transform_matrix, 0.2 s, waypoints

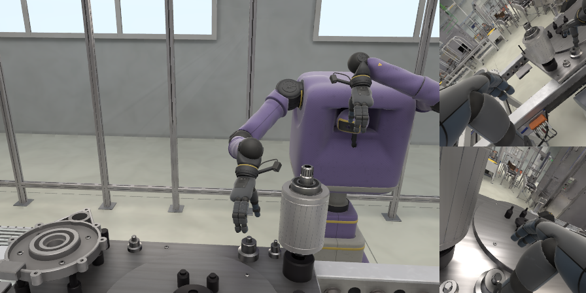R 667 -411 1011, 17 17 -97, 90 -44 8, 83, tips 17 -11 104, 26 92 107, 7 92 107. L 406 -83 1218, 0 0 -100, -100 0 0, 83, tips 17 11 104, 26 -92 107, 7 -92 107. Camera 1540 -441 1532, -94 -6 -34, -6 100 1
right matrix: 0.412 0.895 0.170 0.667 0.883 -0.438 0.168 -0.411 0.225 0.081 -0.971 1.011; gripper: 0.083; thumb: 0.017 -0.011 0.104; index: 0.026 0.092 0.107; middle: 0.007 0.092 0.107
left matrix: 0.001 -1.000 -0.002 0.406 -1.000 -0.001 0.002 -0.083 -0.002 0.002 -1.000 1.218; gripper: 0.083; thumb: 0.017 0.011 0.104; index: 0.026 -0.092 0.107; middle: 0.007 -0.092 0.107

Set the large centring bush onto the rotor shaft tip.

right matrix: 0.412 0.895 0.170 0.666 0.883 -0.438 0.168 -0.411 0.225 0.081 -0.971 0.997; gripper: 0.079; thumb: 0.017 -0.002 0.106; index: 0.026 0.087 0.107; middle: 0.007 0.087 0.107
left matrix: 0.001 -1.000 -0.001 0.406 -1.000 -0.001 0.001 -0.083 -0.001 0.001 -1.000 1.218
